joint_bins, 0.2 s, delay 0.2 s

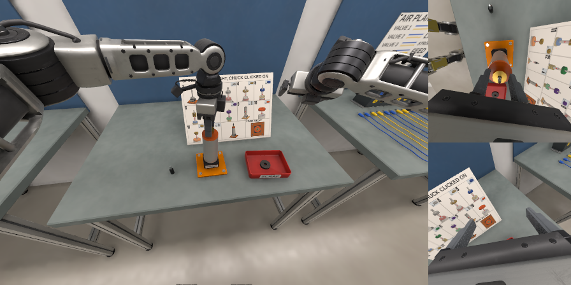R joints 89 57 -83 115 45 -83 -104, 548 -278 285, 73 -23 -65, -30 -95 0, 110. L joints 100 12 -99 78 101 -85 146, 480 14 203, 0 0 -100, 99 -15 0, 40. Torso joints 483. Base. Head 0 46. Camera 121 0 507, 70 0 -72, 0 -100 0

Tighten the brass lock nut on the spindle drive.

128 128 128 128 128 128 128 255 127 128 128 127 128 128 88 39 128 128 128 128 128 128
